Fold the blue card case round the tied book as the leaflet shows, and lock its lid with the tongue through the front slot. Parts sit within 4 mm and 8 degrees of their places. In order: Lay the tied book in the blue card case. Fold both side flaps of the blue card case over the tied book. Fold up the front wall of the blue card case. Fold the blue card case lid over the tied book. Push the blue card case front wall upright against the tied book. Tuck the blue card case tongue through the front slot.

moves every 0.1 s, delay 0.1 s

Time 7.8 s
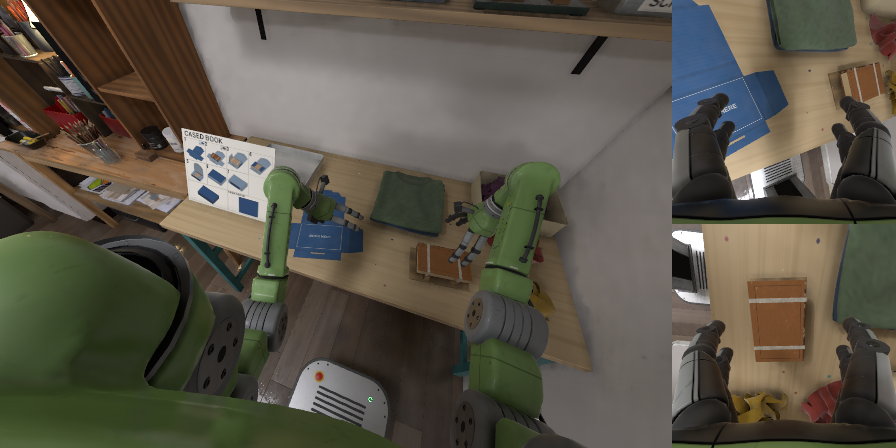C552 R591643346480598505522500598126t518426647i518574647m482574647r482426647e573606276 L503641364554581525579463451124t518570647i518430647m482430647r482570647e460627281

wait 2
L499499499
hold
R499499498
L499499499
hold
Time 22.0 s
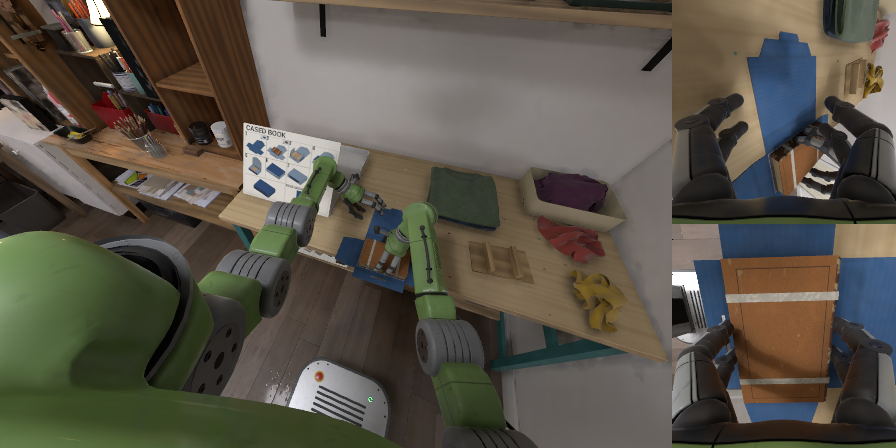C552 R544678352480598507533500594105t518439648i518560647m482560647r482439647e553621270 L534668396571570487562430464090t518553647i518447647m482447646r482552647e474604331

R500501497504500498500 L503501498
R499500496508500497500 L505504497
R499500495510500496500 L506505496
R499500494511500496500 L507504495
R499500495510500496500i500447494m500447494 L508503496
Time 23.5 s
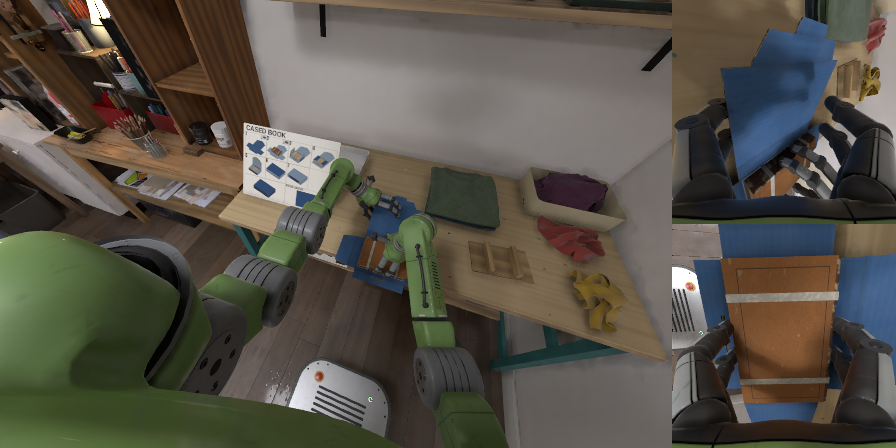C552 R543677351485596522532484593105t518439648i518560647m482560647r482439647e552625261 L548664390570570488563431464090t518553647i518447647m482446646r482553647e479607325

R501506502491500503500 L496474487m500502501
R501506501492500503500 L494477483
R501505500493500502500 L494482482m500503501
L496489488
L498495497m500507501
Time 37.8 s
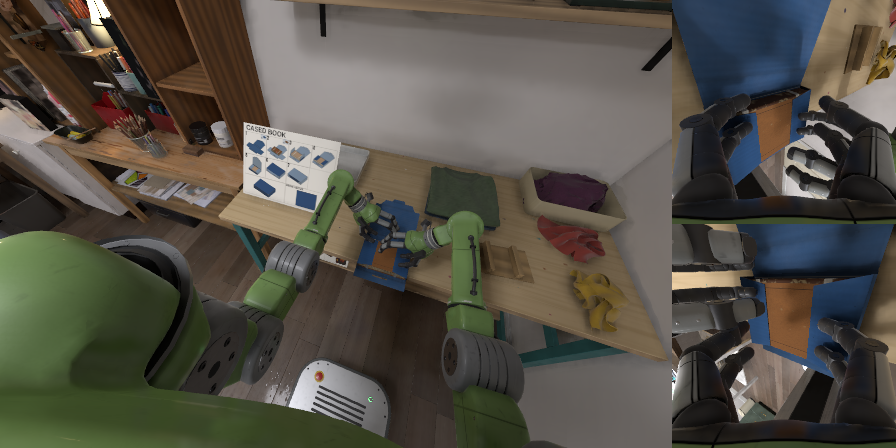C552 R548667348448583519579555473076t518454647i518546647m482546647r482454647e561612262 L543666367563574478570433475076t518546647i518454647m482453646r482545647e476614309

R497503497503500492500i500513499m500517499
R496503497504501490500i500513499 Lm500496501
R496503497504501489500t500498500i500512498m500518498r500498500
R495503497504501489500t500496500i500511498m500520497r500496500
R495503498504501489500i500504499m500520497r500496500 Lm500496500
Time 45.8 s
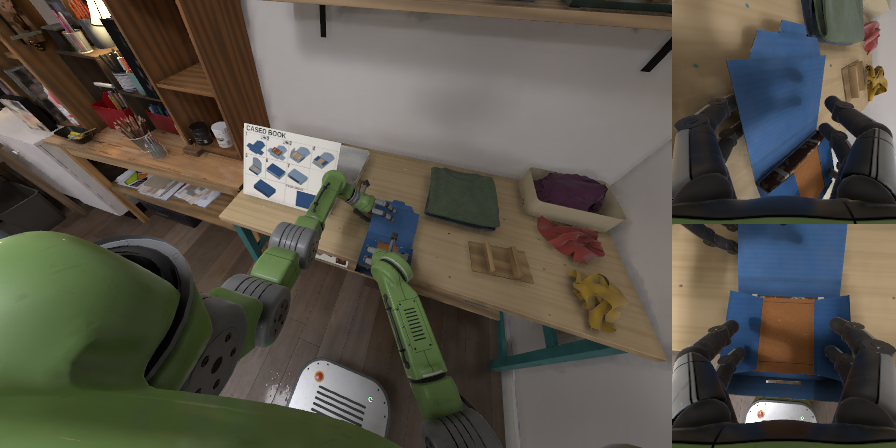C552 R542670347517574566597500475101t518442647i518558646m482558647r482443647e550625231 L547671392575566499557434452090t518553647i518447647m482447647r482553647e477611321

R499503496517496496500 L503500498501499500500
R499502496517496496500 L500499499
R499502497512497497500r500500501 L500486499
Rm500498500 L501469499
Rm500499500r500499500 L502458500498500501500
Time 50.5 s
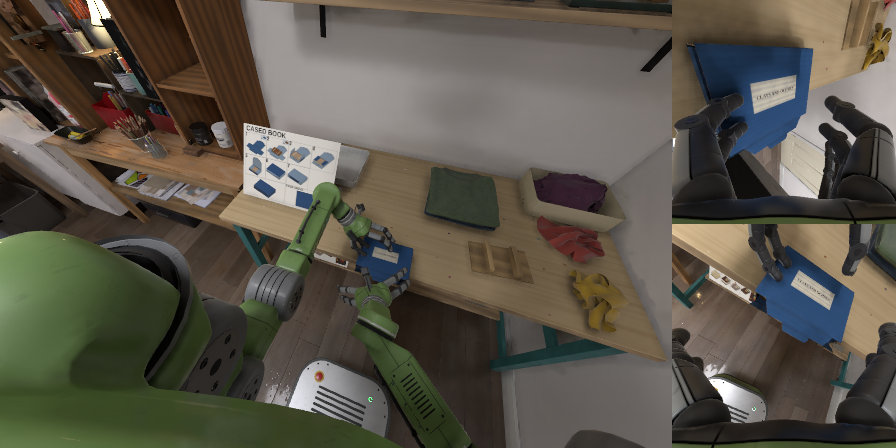C552 R528665321514571569594469512126t518399627i518602629m482602629r482398629e561621213 L535664352566571476567430476090t518553647i518447647m482447646r482553647e469614294

R530495502484477494500 Lm500499501
R537493504481471494500
R536492504481470494500
R535493504481470494500
R534494505481470493500
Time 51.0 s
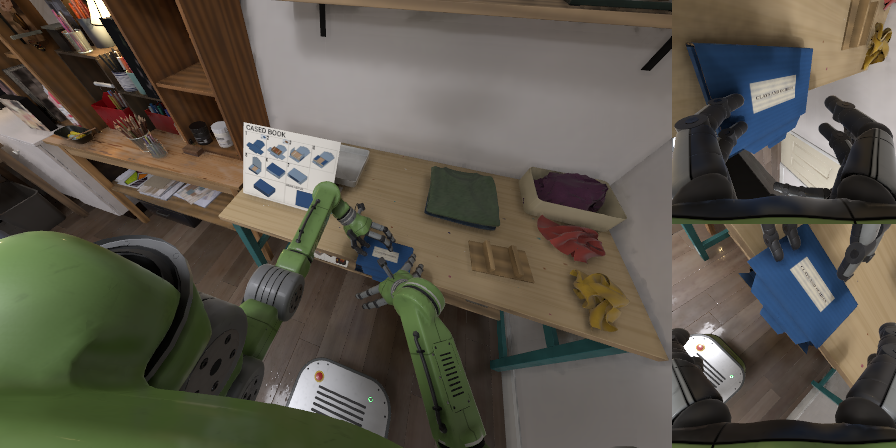C552 R543662322496587549575471559126t518399627i518602629m482603628r482398629e551617218 L535663352566571476567430476090t518553647i518447647m482447647r482553647e469614294

R532495506481470493500
R529497507482471495500
R526500509489478503500
R523504511496486513500
R520509513502492522500
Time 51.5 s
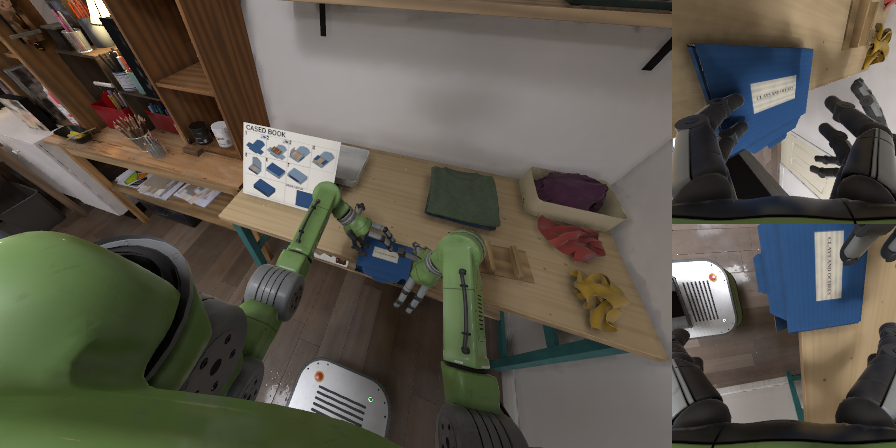C552 R559661326482597519537489592126t518399627i518602629m482603628r482398629e554613241 L535663352566571476567430476090t518553647i518447647m482447647r482553647e469614294

R518511516506497527500
R516514518507499529500
R513516519508499530500
R509517519508499530500 Lm500500499
R503518517507500527500
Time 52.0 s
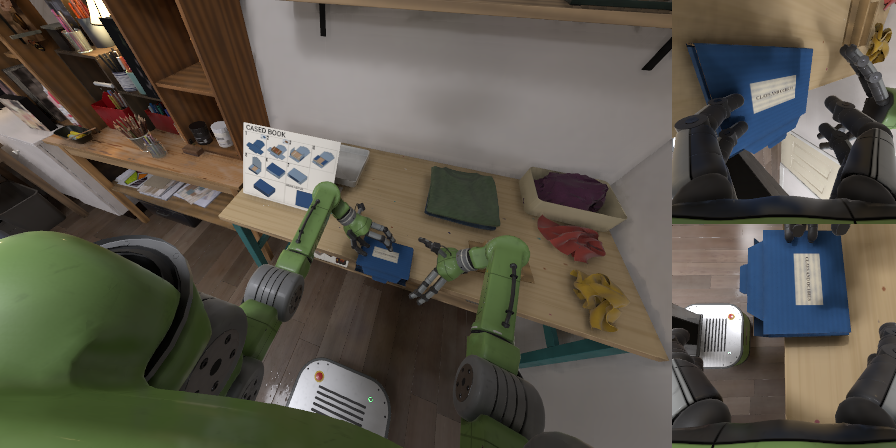C552 R566668335436573524533498594126t518399627i518602629m482603628r482398629e568615256 L535663352566571476567430476090t518553647i518447647m482447647r482553647e469614294

R492518514504501516500
R481518510502501506500 Lm500499500
R473519508
R472518506t500503502i500497502m500497502r500503502
R482511502i500496503m500496503r500504503
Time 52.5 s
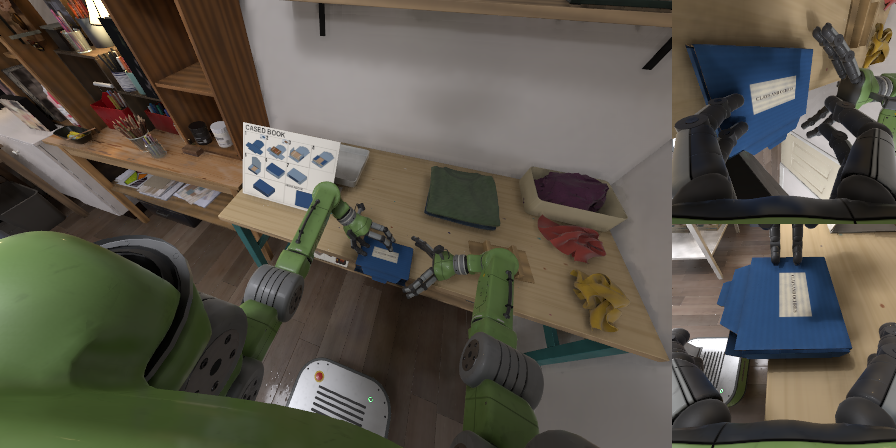C552 R558677342422557527533500594126t518399627i518602629m482603628r482398629e569619261 L535663352566571476567430476090t518553647i518447647m482447646r482553647e469614293

R495503497t500508505i500487509m500487509r500512509
R502498497t500503503i500495503m500500499r500505503
R504497499t500506505i500494503m500502498r500507503
R505496502t500510508i500492505m500505497r500508505
R506495503t500512509i500490507m500503498r500510507 Lm500498501
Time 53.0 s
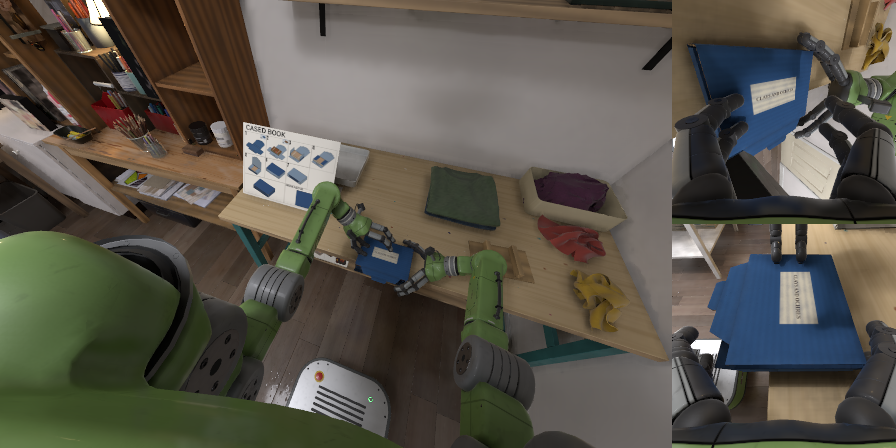C552 R557678342423557528533500594126t518407633i518592635m482598631r482408635e569619260 L535663352566571476567430476090t518553647i518447647m482447646r482553647e469614294

R506495504t500511508i500488508r500513508
R506494504t500510507i500487508r500500499
R504495504t500510506i500488506 Lm500499500
R503497503t500509503i500494503r500494496
Rt500503500i500495502m500496503r500504502
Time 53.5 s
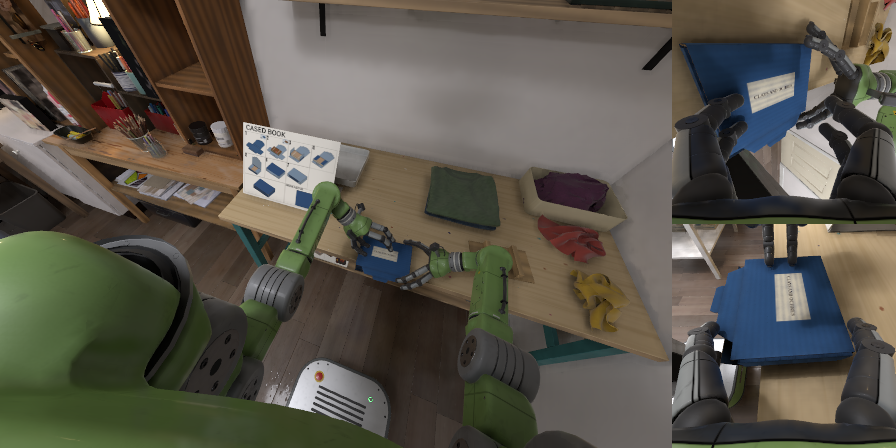C552 R560676345423557528533500594126t518424646i518575646m482600630r482413638e571618263 L535663352566571476567430476090t518553647i518447647m482446647r482553647e469614293

Rt500509502i500475506m500479512r500525510
Rt500522505i500453505m500462518r500546513
Rt500530505i500445500m500453516r500554509 L499498499m500500499
Rt500524502i500459496m500460510r500543503 L498489497503500499500
Rt500523498i500468485m500456504r500540497 L497482495507502499500t500497500i500503500m500501500r500498500
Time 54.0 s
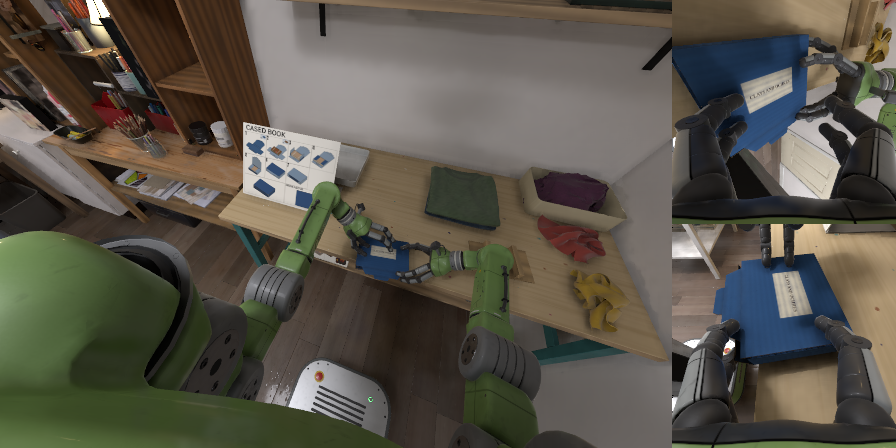C552 R560675345423557528534499594058t518452651i518527651m482561648r482454650e571618263 L535662352566571477567430476090t518553647i518447647m482446647r482553647e468613292

Rt500519494i500485488r500526492 L496488492514509496500t500495500i500505500m500505500r500495500
Rt500511494i500502495m500486498r500508494 L497498490519517492500t500491500i500513500m500513500r500487500
Rt500506496i500510503m500498496r500498497 L497504490522521490500t500500499i500502500m500502500r500499500
R499499500t500501499i500510505m500505496r500492500 L497504490523522490500t500499500i500506500m500506500r500494500
Rt500509500i500498503m500499497r500502501 L497504490523522491500t500502500i500496500m500497500r500503500
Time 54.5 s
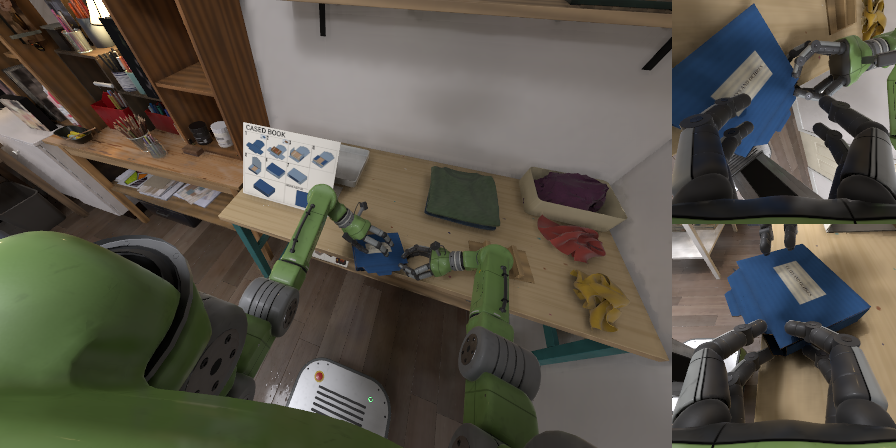C552 R560676345423557528534500594022t519475645i518513642m482531648r482478644e571618263 L533659348570569482549436441076t518548646i518455647m482454647r482546647e466617285

Rt500508501i500496502m500500499r500502501 L498505490523522491500
L498504490522522490500
Rt500501501i500499501m500501500 L497504490522522490500m500499500
Rt500501500 L497505490523522490500
L497505491523522490500
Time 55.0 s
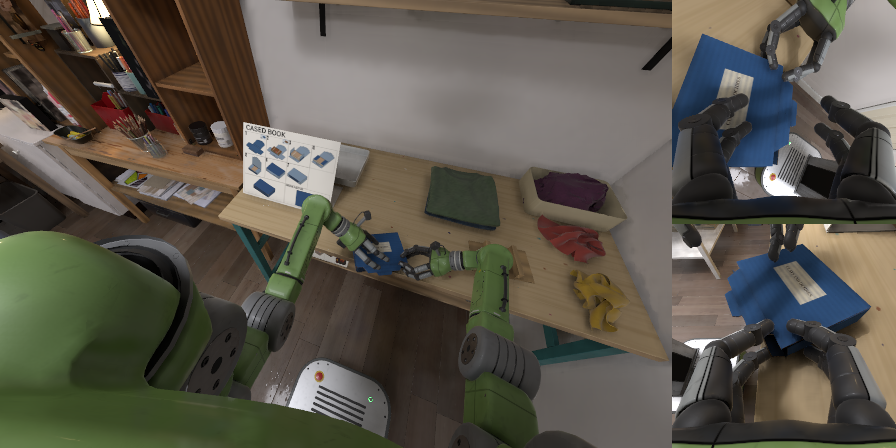C552 R560676345423557528533500594013t519482646i518511645m482532646r482478645e571618263 L532661343574565481508464407080t518548647i518452647m482452647r482547647e464623280

L497504491523522491500
Rt500500501m500501500r500500501 L498503491523522491500
Ri500501501 L498505490522522490500
L497506490522522490500
Ri500500501r500501500 L498507491522521491500
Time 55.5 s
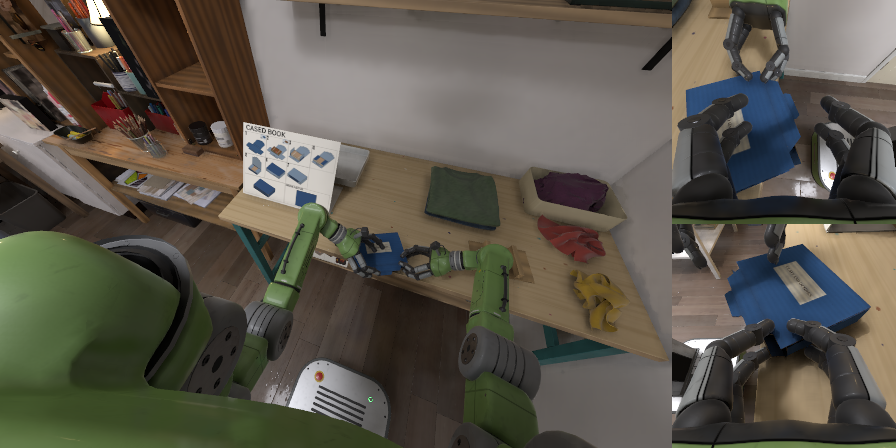C552 R560676345423557528533500594013t519482646i518512646m482533646r482478646e571618263 L531664338576560477466507406080t518548647i518452647m482452647r482547647e462628278

Ri500499500 L498509493520519492500
L499514496513512495500
L499517498
L500511499
hold
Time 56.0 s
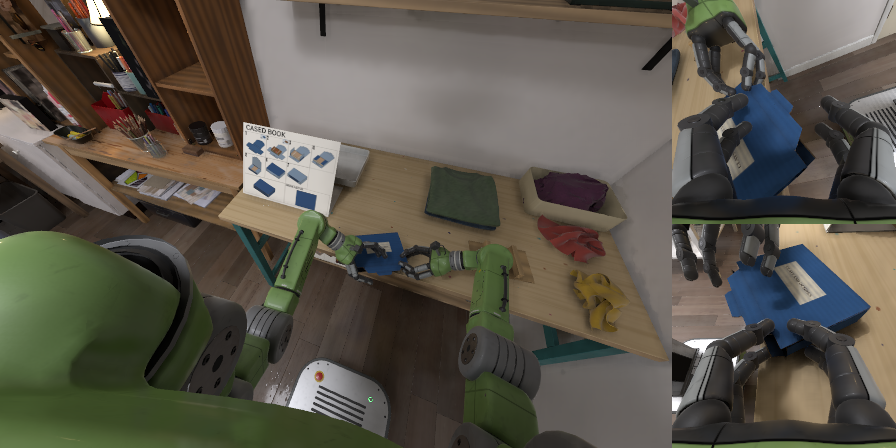C552 R560676345423557528533500594013t519482647i518511646m482533646r482478646e571618263 L531671336577559474449532421080t518548647i518452647m482452647r482547647e462631278

hold
L499500499
hold
L499502500
Rt500499500i500501500r500500501 L500504500
R499499499t500482504i500519504m500514502r500484503 L500505499
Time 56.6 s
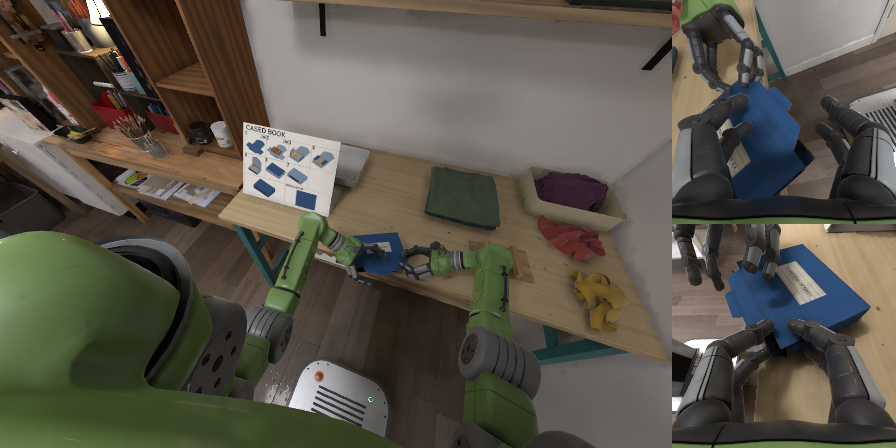C552 R560676345423557528533500594013t519482647i518511646m482533646r482478646e571618263 L531672336577559475449532420080t518548647i518452647m482452647r482547647e462631278

R499498499t500451501i500554501m500539498r500454499 L500504499
R499497499t500437492i500572491m500552491r500438490 L499503499
R500497500t500450487i500559486m500542488r500449487 L499501499
R503497505499496499500t500473488
R505497510499493497500r500489494
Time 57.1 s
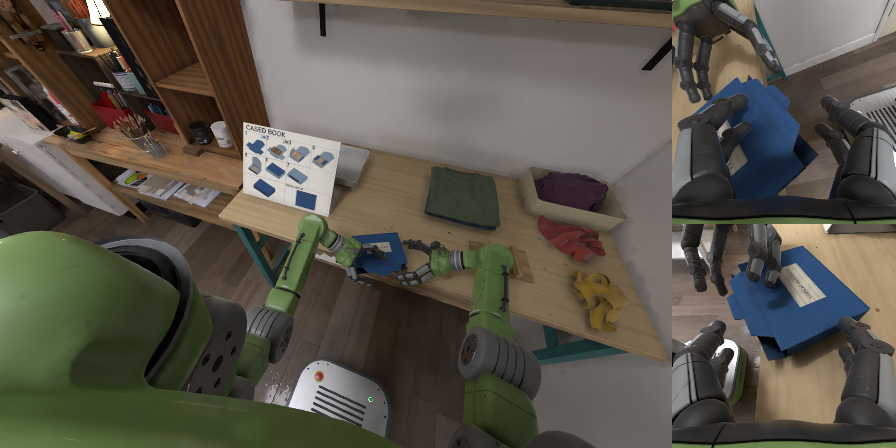C552 R560675345423557527533500594126t519416640i518583641m482585639r482416640e572617266 L531673336577559475449532420080t518548647i518452647m482451647r482547647e463631278

R506497513499491496500t500496498e511492526 Le500499501
R506498512499491497500
R505496511499491497500t500498499
R503496510500491496500t500500499
R500497510500490496500t500501500
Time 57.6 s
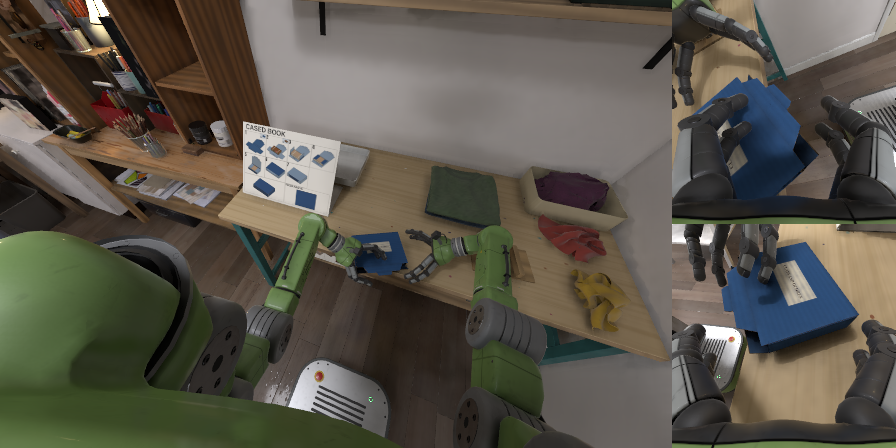C552 R563673351422562513517500599126t519409636i518589637m482590636r482410636e578611279 L531673336577559475449532420080t518548647i518452647m482452646r482547647e462630277

R498497510500489496500 Lm500501500
R497497510500489496500
R495497509500490496500
R494498508500490496500
R493498506500490496500
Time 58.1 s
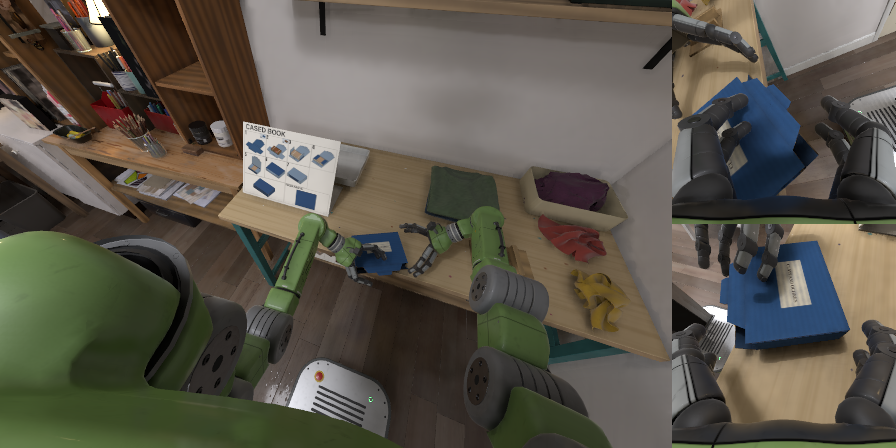C552 R562672356425566498497500600126t519410636i518590637m482590636r482410636e579602292 L531673336577559475449532420080t518548647i518452647m482452646r482547647e462630277

R492499503500493498500
R491501501500497499500
R490502499e493513497 Lm500502501e501499502
R489503498
R489504496500499500500
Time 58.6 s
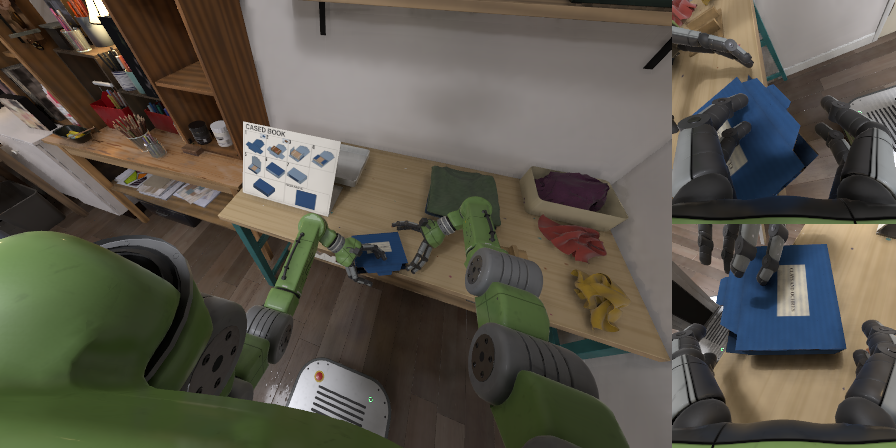C552 R557673358427568492489500599126t519410636i518590637m482590636r482410636e577604295 L531672336577559475449532420080t518548647i518452647m482451647r482547647e462630277

R490502497
R493501498 Lm500503500
hold
hold
hold
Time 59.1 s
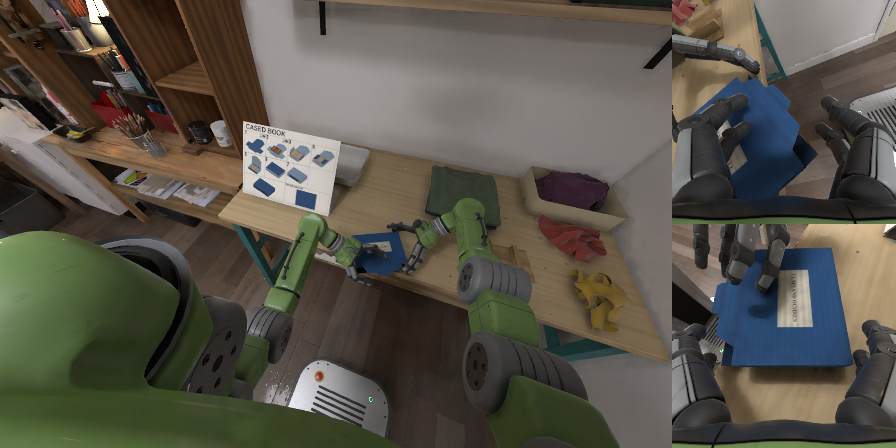C552 R554674357427568491488500599126t519410636i518590637m482590636r482410636e575605294 L531672336577559475449532420080t518548647i518452647m482451647r482547647e462630277

Lm500503500
hold
R499499498
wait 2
R500499498
hold
Rt500503502i500497502m500497502r500504502 Lm500504500
R499499499t500505504i500494504m500494504r500506504
R498499500t500508506i500492506m500492506r500508506
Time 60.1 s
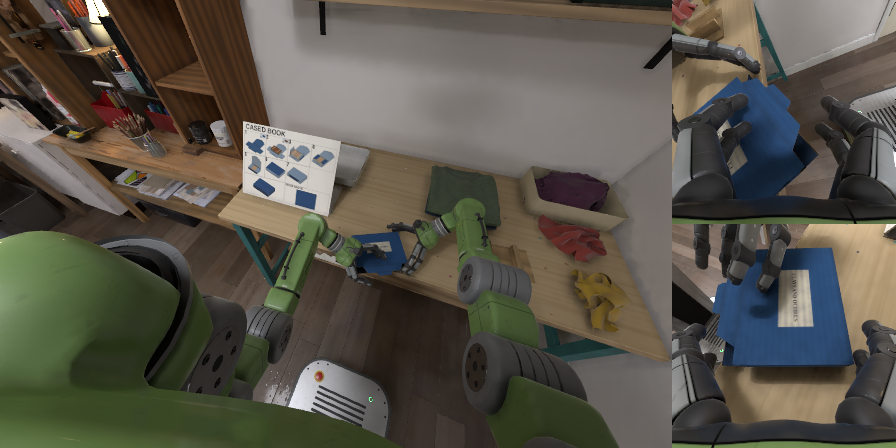C552 R554674357427568491488500599126t519412638i518588638m482589637r482412637e575605294 L531672336577559475449532420080t518548647i518452647m482452647r482547647e462630277

R498499501t500505503i500495503m500495503r500509506
Rt500507504i500494504m500501499r500506504
R499500500t500510505i500490505r500500499
R499499501t500509504i500490504r500500499
R499499501t500499499i500496502m500493504r500510505
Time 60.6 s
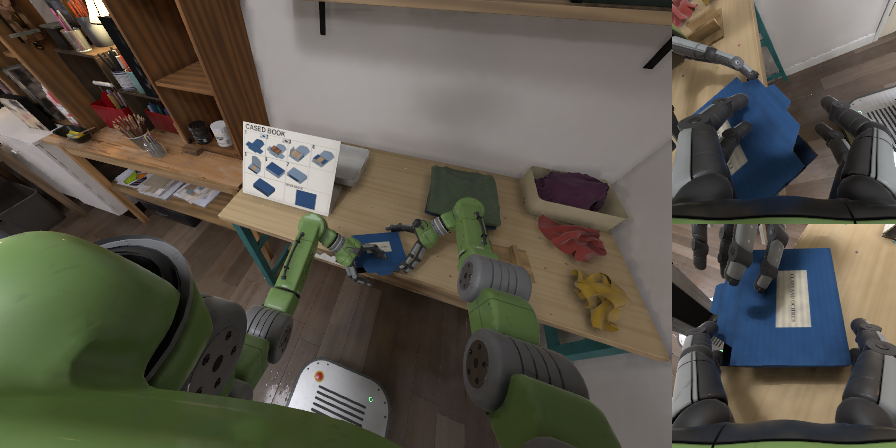C552 R554674358427568491488501599126t519424645i518577645m482586639r482415640e575604296 L531672336577559475449532420080t518548647i518452647m482452647r482547647e462630277

Rt500507501i500482504m500476509r500527510
R499499499501500500500t500520504i500463506m500458511r500546512
Rt500531506i500450503m500447508r500559509
Rt500522503i500464500m500454506r500547504 Lm500503500
R498501497t500505501i500486500m500464506r500537505
